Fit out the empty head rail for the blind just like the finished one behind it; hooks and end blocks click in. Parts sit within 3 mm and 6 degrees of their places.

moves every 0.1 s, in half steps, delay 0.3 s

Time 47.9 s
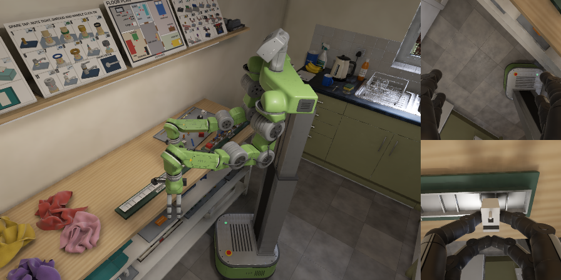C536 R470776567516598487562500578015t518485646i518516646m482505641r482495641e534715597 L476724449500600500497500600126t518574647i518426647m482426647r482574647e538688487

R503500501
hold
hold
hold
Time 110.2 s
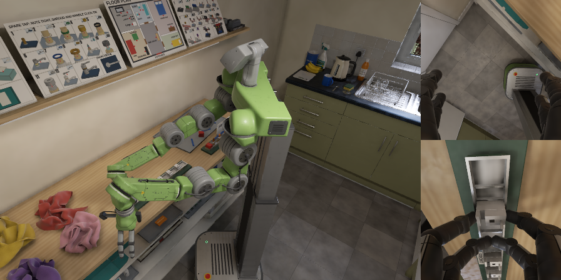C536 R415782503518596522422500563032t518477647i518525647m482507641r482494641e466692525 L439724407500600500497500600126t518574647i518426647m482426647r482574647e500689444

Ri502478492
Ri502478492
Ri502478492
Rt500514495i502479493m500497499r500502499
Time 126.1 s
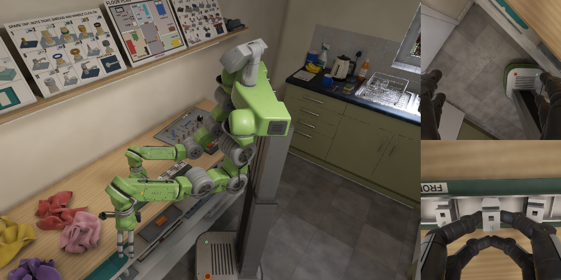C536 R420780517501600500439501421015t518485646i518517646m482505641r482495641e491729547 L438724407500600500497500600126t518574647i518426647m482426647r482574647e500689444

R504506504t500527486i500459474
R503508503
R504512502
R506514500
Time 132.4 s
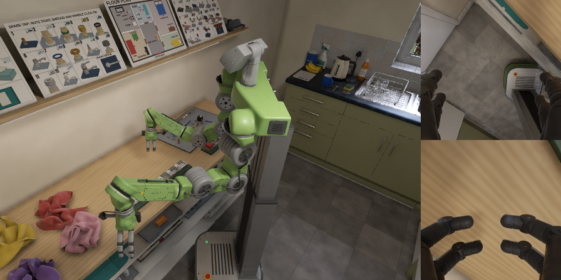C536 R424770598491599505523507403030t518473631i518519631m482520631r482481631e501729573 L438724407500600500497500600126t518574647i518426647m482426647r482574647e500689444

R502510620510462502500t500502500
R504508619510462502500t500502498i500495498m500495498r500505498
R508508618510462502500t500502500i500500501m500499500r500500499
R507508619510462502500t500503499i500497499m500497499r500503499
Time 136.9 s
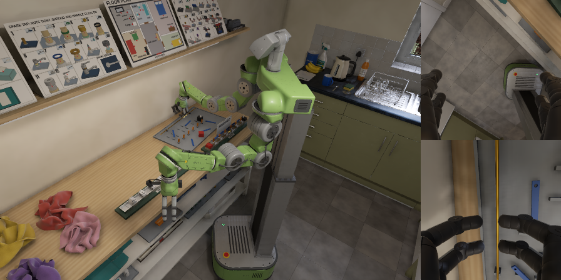C536 R459776707482598512583522449017t518483631i518517631m482517631r482484631e524716645 L471723446500600500497500600126t518574647i518426647m482426647r482574647e533689482

E560500
E579500
E576500
E552500
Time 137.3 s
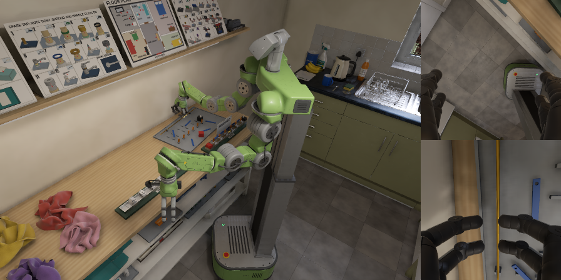C536 R458776707482598512583522449017t518483631i518517631m482517631r482484631e524716645 L471724445500600500497500600126t518574647i518426647m482426647r482574647e533689482

hold
hold
hold
hold
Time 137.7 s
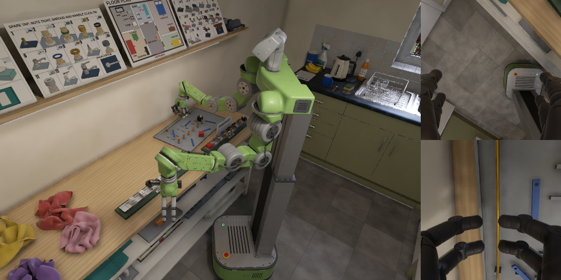C536 R458776707482598512583522449017t518483631i518517631m482517631r482484631e524716645 L471724445500600500497500600126t518574647i518426647m482426647r482574647e533689482

hold
hold
R504506499
R504512499
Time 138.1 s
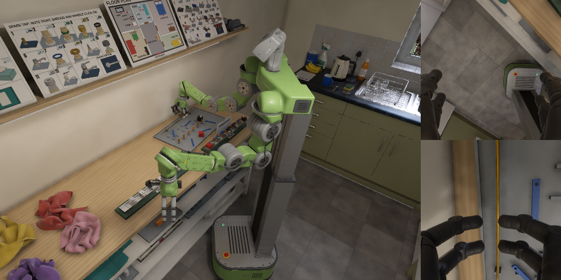C536 R458776707482598512583522449017t518483631i518517631m482517631r482484631e524716645 L471724445500600500497500600126t518574647i518426647m482426647r482574647e533689482

R504518499
R504520499
R504520499
R504516499
hold
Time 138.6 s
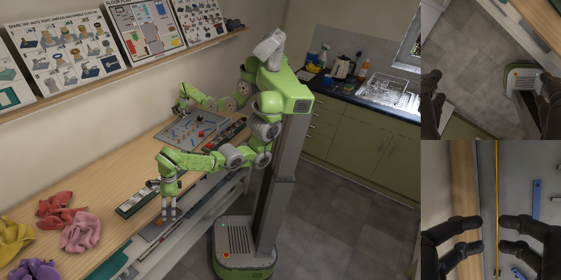C536 R459778707482598512583522449017t518483631i518517631m482517631r482484631e524716645 L471724445500600500497500600126t518574647i518426647m482426647r482574647e533689482

R501502497
R501498497
hold
R502498499
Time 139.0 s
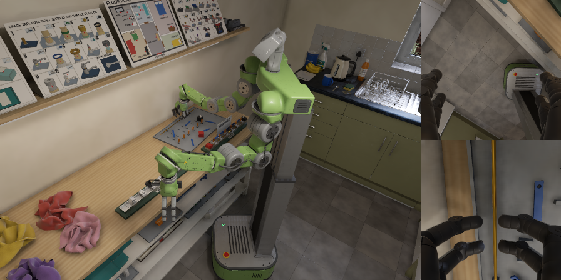C536 R459783707482598512583521449017t518483631i518517631m482517631r482484631e524717645 L471724445500600500497500600126t518574647i518426647m482426647r482574647e533689482

R502504499
R502512499
R503520501
R503526501
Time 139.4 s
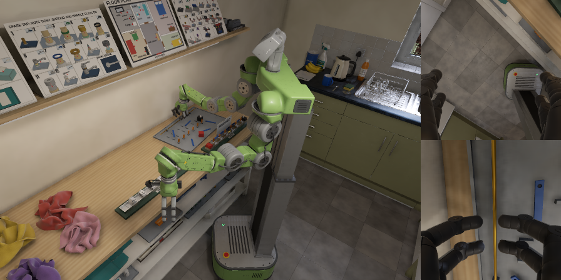C536 R459783707482598512583522449017t518483631i518517631m482517631r482484631e524717645 L471724445500600500497500600126t518574647i518426647m482426647r482574647e533689482

R502528499
R502524499
R502514499
R504506499
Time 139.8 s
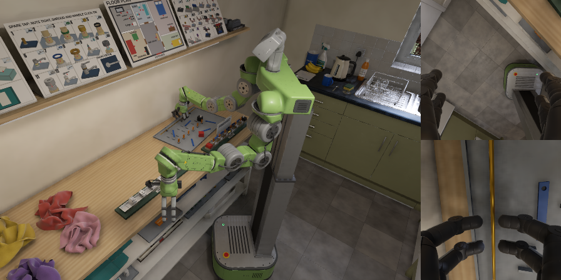C536 R459788707482598512583521449017t518483631i518517631m482517631r482484631e524717646 L471724445500600500497500600126t518574647i518426647m482426647r482574647e533689482

hold
hold
hold
hold
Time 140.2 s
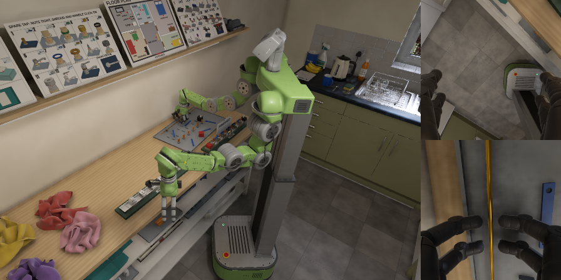C536 R459791707482598512583521449017t518483631i518517631m482517631r482484631e524717646 L471724445500600500497500600126t518574647i518426647m482426647r482574647e533689482

hold
R504498499
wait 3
Rt500506500i500495500m500495500r500505500
hold
Ri500495500m500495500r500505500
Rt500503500i500495500m500495500r500505500
Rt500503500i500495500m500495500r500505500
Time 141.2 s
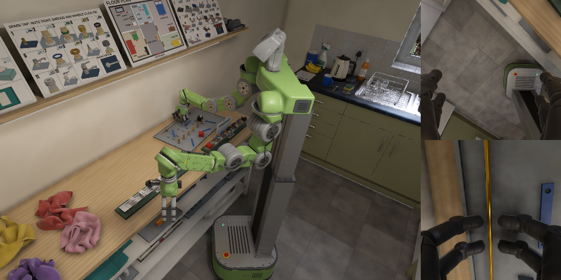C536 R459791707482598512583522449013t518486631i518515631m482515631r482485631e524717646 L471724445500600500497500600126t518574647i518426647m482426647r482574647e533689482

Rt500503500i500495500m500495500r500505500
Rt500504500i500495500m500495500r500501500
Rt500500499i500498499m500498499r500502499
Rt500502497i500495496m500495496r500506496
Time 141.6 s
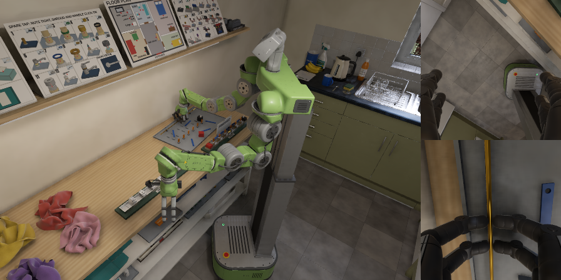C536 R459791707482598512583522449004t518490631i518510631m482510631r482490631e524717646 L471724445500600500497500600126t518574647i518426647m482426647r482574647e533689482

hold
Ri500496497m500496497
Ri500495497m500495497r500507496
Rt500503499i500494497m500494497
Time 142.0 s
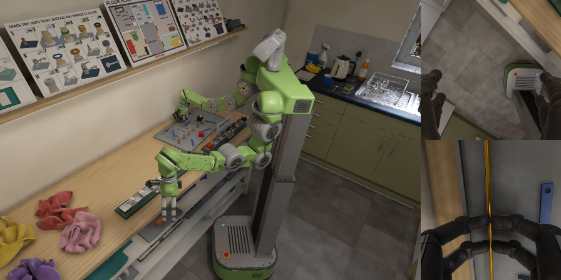C536 R459791707482598512583522449001t518491630i518507630m482507631r482491631e524717646 L471724445500600500497500600126t518574647i518426647m482426647r482574647e533689482

Rt500504498i500493496m500493496r500508495
Rr500509495
R502494499t500505497i500492495m500491495r500510494
R502488499i500491494m500491494r500511494
R501476497
R502462495m500490494
R502454482
R499458464
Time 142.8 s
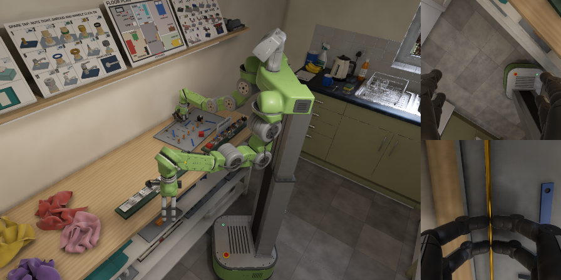C536 R459790708482598512583522449000t518491630i518508630m482508630r482491631e524717646 L471724445500600500497500600126t518574647i518426647m482426647r482574647e533689482

R496468439499502498500
R492478413499502496500
R491488392497502497500
R492496383496502495500
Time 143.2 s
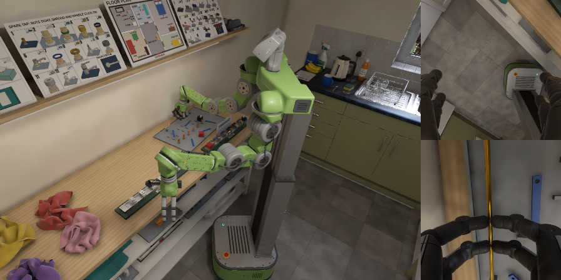C536 R459782704482598512583522449000t518491630i518508630m482508630r482492631e526719642 L471724446500600500497500600126t518574647i518426647m482426647r482574647e533689482

R492500379496502495500
R490502378496502495500
R489500376496502495500
R490496373495502498500
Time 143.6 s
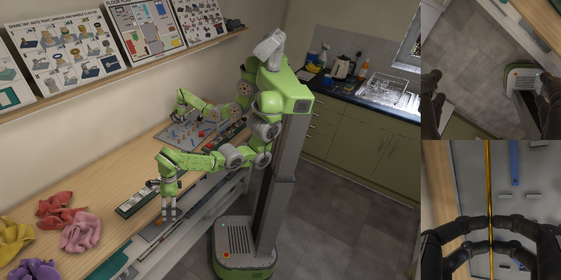C536 R457779682484598512583520448000t518491630i518508630m482508630r482492631e529725630 L471724445500600500497500600126t518574647i518426647m482426647r482574647e533689482

R491496375495502498500
R492502377496502495500
R492502379496502495500
R493500381496502495500
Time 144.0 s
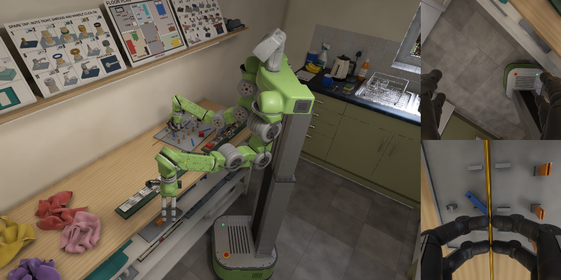C536 R454779656487599510582517446000t518491630i518508630m482508630r482492631e532729618 L471724445500600500497500600126t518574647i518426647m482426647r482574647e533689482

R492498383497502497500
R492498383495502498500
R493500381494502496500
R492498379496502495500
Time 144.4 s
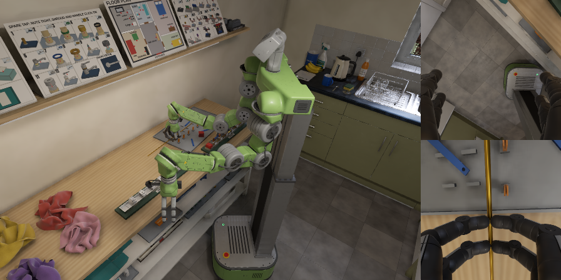C536 R452779633490599509582513444000t518491630i518508630m482508630r482492631e532730610 L471724445500600500497500600126t518574647i518426647m482426647r482574647e533689482

R492498379497502497500
R491496381497502497500
R491494381495502498500
R492496379495502498500
